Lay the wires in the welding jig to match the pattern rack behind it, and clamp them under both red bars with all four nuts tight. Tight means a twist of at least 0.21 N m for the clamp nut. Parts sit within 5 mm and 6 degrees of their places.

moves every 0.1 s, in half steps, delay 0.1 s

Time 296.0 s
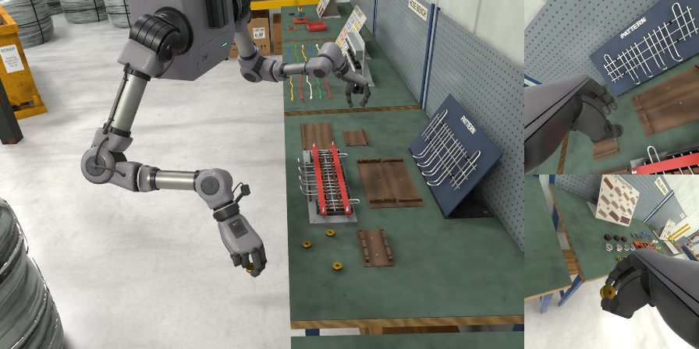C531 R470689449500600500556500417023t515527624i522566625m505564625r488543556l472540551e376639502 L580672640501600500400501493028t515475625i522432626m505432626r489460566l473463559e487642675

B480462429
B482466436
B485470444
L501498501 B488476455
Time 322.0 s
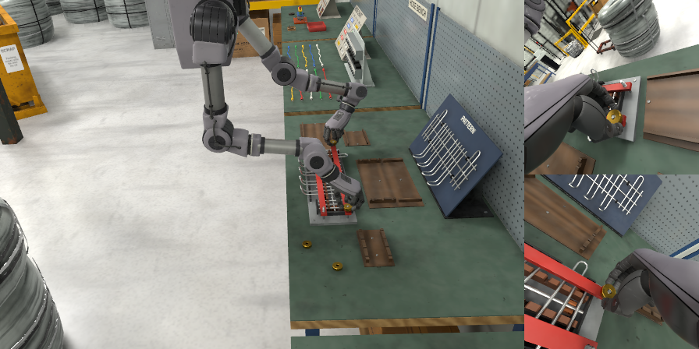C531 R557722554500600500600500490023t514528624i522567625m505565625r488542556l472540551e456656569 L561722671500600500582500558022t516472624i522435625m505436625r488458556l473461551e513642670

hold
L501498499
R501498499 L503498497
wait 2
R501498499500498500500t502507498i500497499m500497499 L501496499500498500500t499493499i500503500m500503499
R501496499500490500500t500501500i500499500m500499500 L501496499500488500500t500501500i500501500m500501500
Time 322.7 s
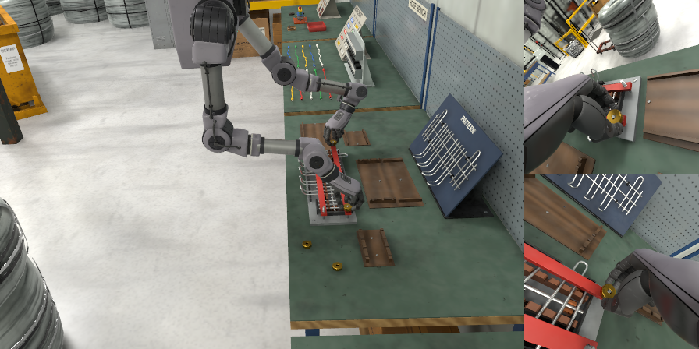C531 R557722554500600500600500491023t514528624i522567625m505565625r488542556l472540551e456656569 L562722671500600500581500558023t516473624i522434625m505435625r488457556l472461551e513642670

R500494497500458500500t500499500i500501500m500501500 L501494499500456500500i500499500m500499500
R500492497500424500500 L501492499500424500500
R501494499500406500500t500499500i500501500m500501500 L500494500500406500500t500501500i500500499m500499500
R501496501500402500500i500501500m500502500 L499498501500402500500i500499500m500498500
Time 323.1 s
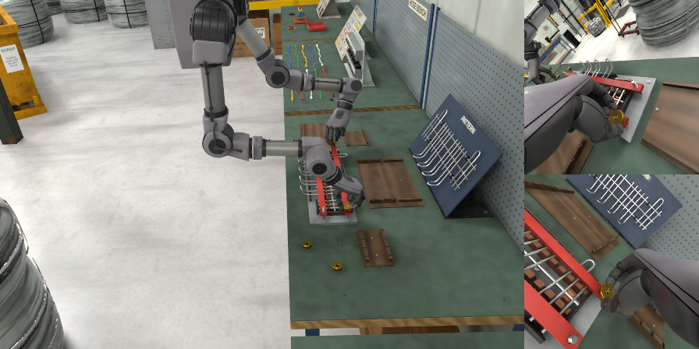C531 R558721554500600499593500536026t514526624i522568625m505566626r488542556l472540551e458656558 L562721670500600501546499589026t516475625i522432625m505434625r488457556l472461551e503647676

R500498500501400501500t500495500i500505500m500505500 L497500503499402499500t500504500i500495500m500495500r500500501
R499498499501402501500m500506500r500499505l500499504 L497500503499402499500i501494500m500494500r500502505l500501504
R501498499503402500500i500503500r500498506 L497500500499402499500i500496500r500503506
R500500500501402501500r500498507l500499505 L497502500499402499500i500499500r500502507l500501505
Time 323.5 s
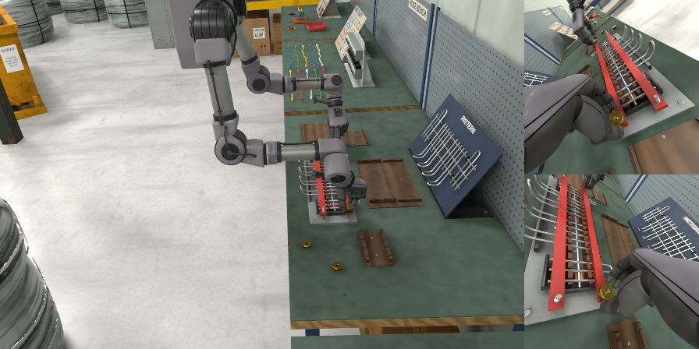C531 R558720554501600499546500589036t514522624i523573626m505572626r488541560l473539554e472655546 L562720670499600501476499597035t516478625i523427625m505429626r489459560l473461554e482654682

R500500500501404501500r500499505l500499504 L499502501499404499500r500501505l500501505
R500500500501404501500t501500500l500499504 L499502501499404499500r500500504
R500500500500402503500r500500502 L497502500499402499500l500500503
R500502500500402503500t501502500i500498500m500497500 L499502499501402499500t499497500i500501500m500502500l500500502
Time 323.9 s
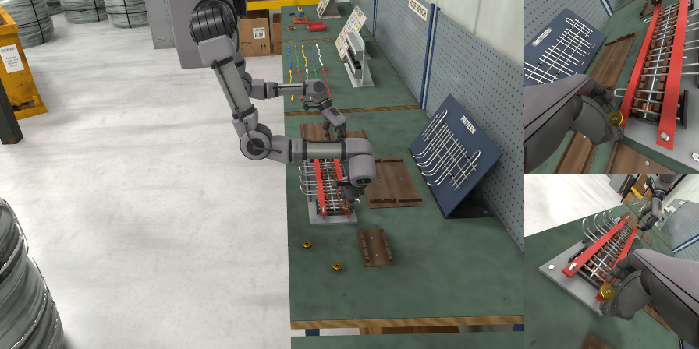C531 R558721554501600500477500597036t515521624i523573626m505572626r489540565l473538559e492650548 L562721670499600499418500558036t516479625i523428625m505428626r489460565l473462558e466656676

R501504501500404503500t500505500i499494500m500494500r500500501 L499504501501404499500t499494500i500504500m500506500r500500501l500500501
R501504501500408503500 L499506499501408499500
R498502504499440501500t500504500i499494500m500494500 L499506499503440497500t500495500i500504500m500506500
R499502501t500504500i500499499m500500499 L500504497t501500500i500504501m500506500
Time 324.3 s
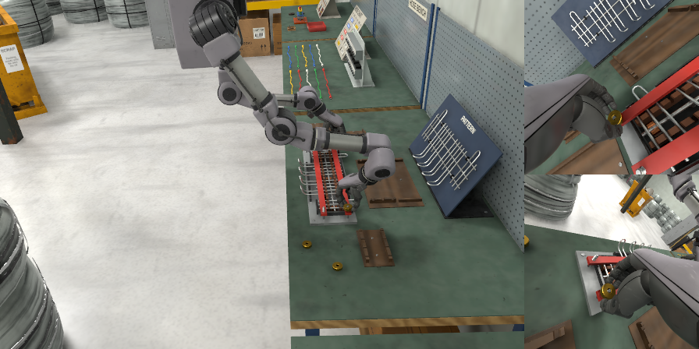C531 R558721554501600501426500567027t515526624i522569626m505567626r489540566l473538559e507644556 L562721670500600499400500501027t514475625i522431625m505434626r489460566l473462560e460656661

R499502499497512503500t500504500 L499504499503514500500i500504500m500501499
R500500497499542501500t500502500i500497500m500497499 L500502500501544501500i500505500m500500499
R499502499500574500500t501506498i499493499m500492498r500500498l500500499 L499502501500574500500i499506499
R497502500500594500500t501510497i499489498m500489497r500500497l500500497 L499502501500594500500t500496499i500501500m500502500
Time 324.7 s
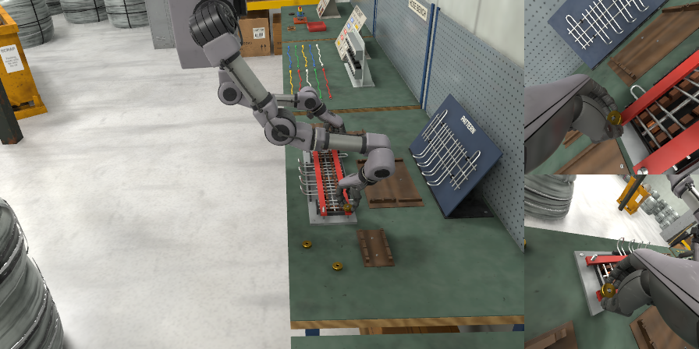C531 R558722554500600500447500585024t515528624i522568626m505567626r489540566l473538559e501647552 L562722670500600500404500530026t516475625i522435626m505434625r489460566l473462560e461656668

R499500499500604500500t501512496 L501500501500604500500t500491498i500504499m500505499r500500498l500500499
R500500497501610499500r500500497 L500498500499610501500t500486497i499506498m500507498r500500497l500500497
R500500497501608499500r500500497l500500498 L501498501499606501500t500485496i499508497m500507497
R500500497501606499500l500500498 L501498501499606501500t500485496m500508497r500500497
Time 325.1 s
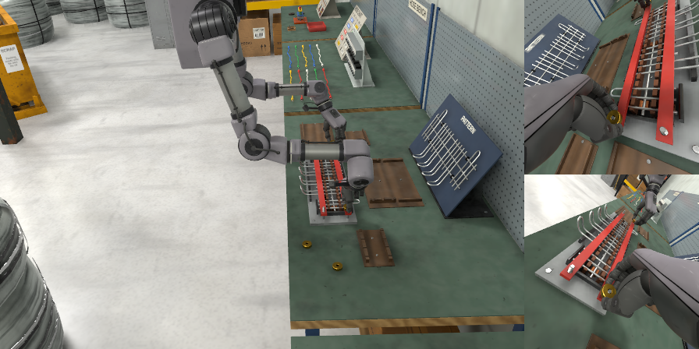C531 R558722554499600500521501598022t515528624i522566625m505565625r489540562l473538556e480653545 L561722670500600501452499588023t516473624i522436625m505435625r489460564l473462557e475655681

R501500499500606497500r500500497l500500498 L501498501499608501500i499508498r500500497l500500498
R501500499500606497500l500501498 L504498502499606501500l500500498
R500500497499608499500m500493498r500501497l500501498 L504498502499608501500r500500497l500500498
R500500497499606499500 L504498499501606501500l500500498
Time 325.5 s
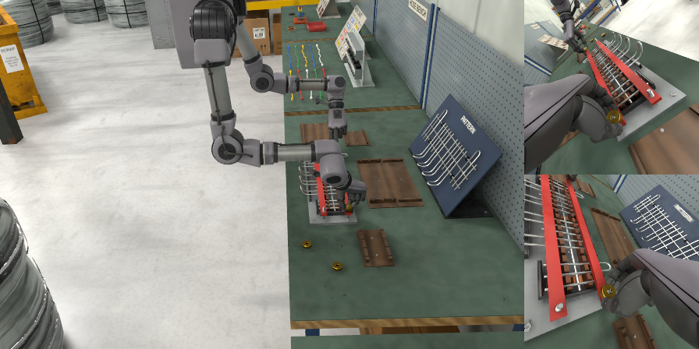C531 R557722554499600500584501554022t515528624i522566625m505565625r489540559l473538553e462656553 L561722671501600500528500596022t516473624i522435625m505435625r489460560l473462555e497650679

R500500497499606499500r500501498l500501498 L504498499501606501500r500499497l500499498
R501498499499600499500t501509498i500494499m500495499 L503496497501600501500t500490498i499507498m500506498
R501498499499560499500t500503499i500498499m500498499r500500501l500500501 L503496497501562501500t500496499i500502499m500502499r500500501l500500501
R501498499499512499500t499500500i500501500m500501500 L503496497501514501500t500500499i500499500m500499500
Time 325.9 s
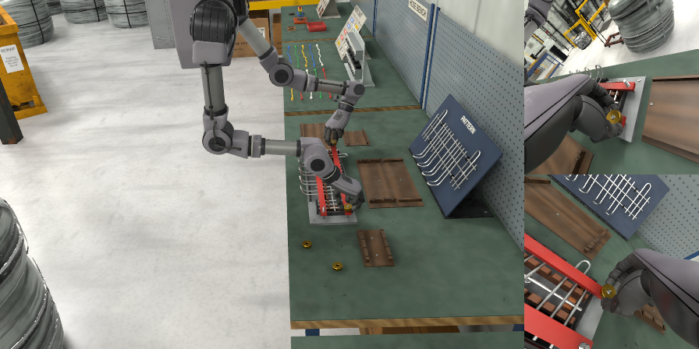C531 R558722554500600501600500492023t515527624i522566626m505565626r488541557l472539552e456656569 L561722671500600500580500560023t516473624i522435626m505435625r488459558l473462553e512642670

R500496497497460500500t500500499 L503494497501462501500t499500500
R500494497497422500500t500500499i500501500m500501500 L501492499500424500500t499500500i500499500m500499500
R500494497500406500500t500499500i500501500m500501500 L500494500500408500500t500501500m500499500
R500494500501402501500t500497501i500503500m500504500 L499498501500402500500t501503500i500498500m500496500
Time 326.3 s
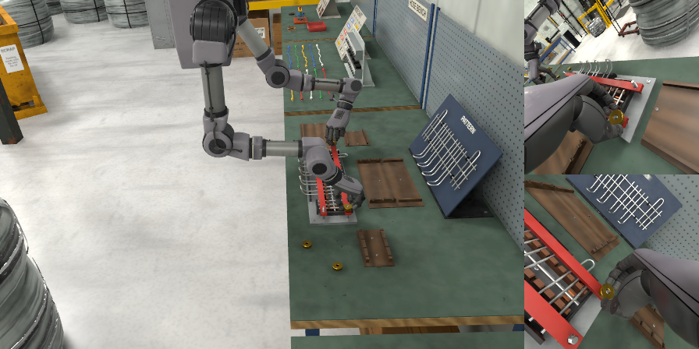C531 R558721554500600499593500536026t515526623i522569626m505566626r488541558l473539554e458656558 L562721670500600501546499589027t515475624i522433626m505434625r489460560l473462555e503647676

R500496500501400501500t500495501i500505500m500506500r500499502l500499502 L499500501500402500500t501506500i501493500m500494500r500500502l500500502
R499498501503400500500r500499505l500499504 L496500501499402499500t500505500r500500504l500500503
R501498501503402500500t500498500i500502500r500499506l500499504 L499500501499404499500t499502500i500497500r500500505l500500504
R503498500501402501500r500500505l500500503 L497502500499402499500r500500504
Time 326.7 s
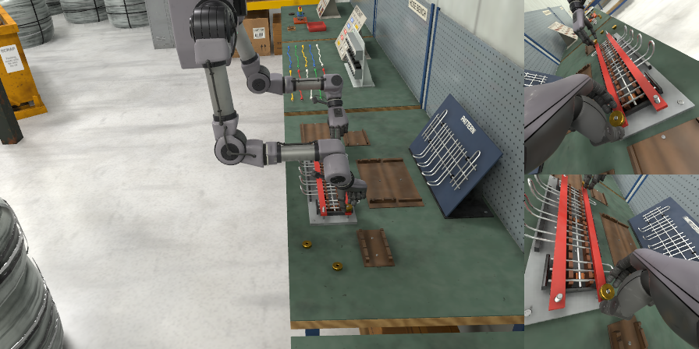C531 R558721554501600499546500589036t515522624i523573626m505572626r489540563l473538557e472655546 L562721670499600501477499597038t516480624i523426626m505428625r489460563l473462557e483654682

R503498500501402501500l500500502 L500500500499402499500
R500498500501402501500r500500502 L499500499499404499500t500499500
R500500500501400501500r500500501l500500501 L499502501500402497500r500500501l500500501
R501500501501402501500t500501500i500497500m500498500 L499504501501402499500t500498500i500503500m500502500
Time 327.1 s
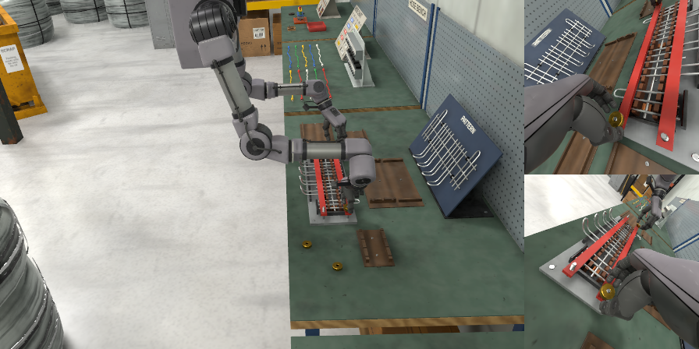C531 R558721554501600500477501597036t515522624i523573626m505572626r489540566l473538559e492650548 L562721670499600500419500558036t515479624i523427626m505428625r489460565l473462559e466656676

R501502501500402503500t500505500i499494500m500494500 L499506499501402499500t500495500i499507500m500505500
R500502503500406503500 L499506499501408499500m500505500
R500500503500438503500t500504500i499494500m500499500 L499504499501440499500t500496500i499507500m500505500
R499500501t500504500i500499499 Lt500496500i499507500m500506500
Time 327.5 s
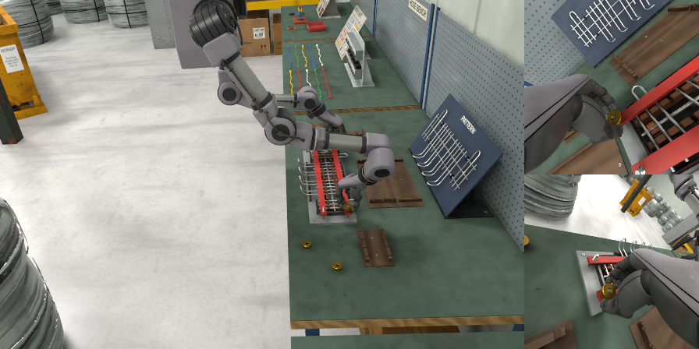C531 R558722554500600500426500567027t515526624i522568626m505568626r489540566l473538559e507644556 L562721670500600499400500502027t515475624i522434626m505433626r489460566l473462560e460656661

R500500500499512501500 L500504500503514500500t500501500i500502499
R501500501500542500500t500504500 L500504500503542500500t500499500i500503499m500501500
R500502500500572500500t500502499i500494499m500497499 L499502501500572500500t501493498i500506498m500502498r500500499l500500499
R499502499500596500500t501505498i499491499m500495498r500500497l500500498 L497502500500596500500t501487497i499508498m500504498r500500497l500500497
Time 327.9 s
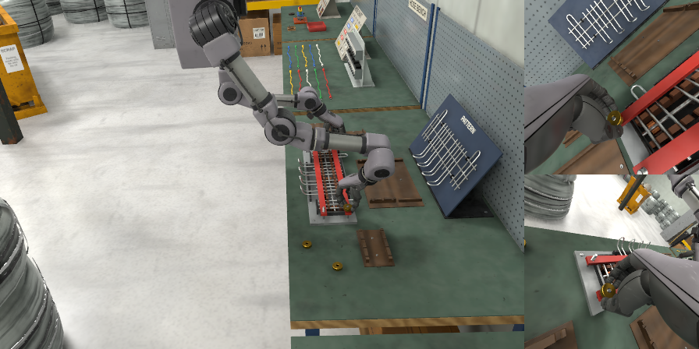C531 R558722554500600499447501585026t515528624i522569625m505569626r489540566l473538559e502647552 L562722670500600500404500529024t515475624i522436626m505435626r489460566l473462560e461656668

R497500500501604499500t501507498i499490499m500494498 L499500501500604500500t501484496i499510498m500507497
R499500499501604499500t501509498r500500497l500500497 L500498500499606501500r500500497
R500500500501608499500t501511498i499492498m500495499r500500497 L501498501499608501500i499510497r500500497l500500498
R501500499501608499500t502513497i499491498l500500498 L501498501499608501500l500500498
